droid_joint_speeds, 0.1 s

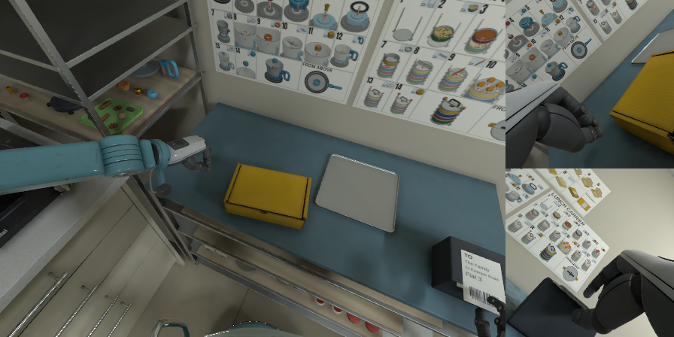R joints -38 60 -45 98 -91 -101 149, 190 -464 78, 80 -39 -47, 42 -21 88, 11, tips 15 28 125, 15 65 125, 6 43 74. L joints 73 49 -98 104 34 -23 49, 504 122 132, 17 -23 -96, -75 60 -27, 0, tips 13 -49 121, 21 -46 124, 5 -50 125. Torso joints 392. Base. Head 0 52. Camera 117 0 621, 62 0 -79, 0 -100 0

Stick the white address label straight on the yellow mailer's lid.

[0.01, 0.01, 0.01, 0.01, 0.01, 0.02, 0.00, 0.88, 0.000, 0.000, 0.000, 0.000, 0.000, 0.000, 0.000, 0.000, 0.000, 0.00, 0.00, 0.00, 0.00, 0.00, 0.00, 0.00, 1.00, 0.000, 0.000, 0.000, 0.000, 0.000, 0.000, 0.000, 0.000, 0.000, 0.000, 0.000, 0.000, 0.00, 0.00, 0.00]
